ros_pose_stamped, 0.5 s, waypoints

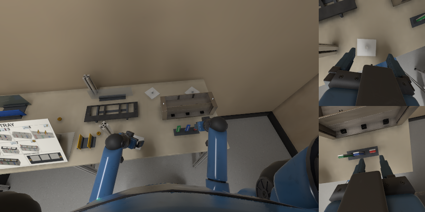R 443 -284 141, 42 0 -91, 1 -100 0, 45. L 408 104 125, 38 -22 -90, -50 -87 0, 94. Base. Camera 100 -7 908, 55 -6 -83, -10 -99 0
right_pose: {position: {x: 0.4433, y: -0.2839, z: 0.1412}, orientation: {x: -0.977, y: -0.003, z: -0.215, w: 0.001}}
right_gripper: {position: 0.0446}
left_pose: {position: {x: 0.4083, y: 0.1041, z: 0.1247}, orientation: {x: 0.942, y: -0.252, z: 0.216, w: 0.058}}
left_gripper: {position: 0.0940}
base: {forward: 0.0000, left: 0.0000, turn_left: 0.000}

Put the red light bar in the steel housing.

right_pose: {position: {x: 0.4709, y: -0.2895, z: 0.0850}, orientation: {x: -0.977, y: -0.003, z: -0.215, w: 0.001}}
left_pose: {position: {x: 0.4084, y: 0.1038, z: 0.1247}, orientation: {x: 0.942, y: -0.252, z: 0.216, w: 0.058}}
base: {forward: -0.0001, left: 0.0001, turn_left: 0.000}
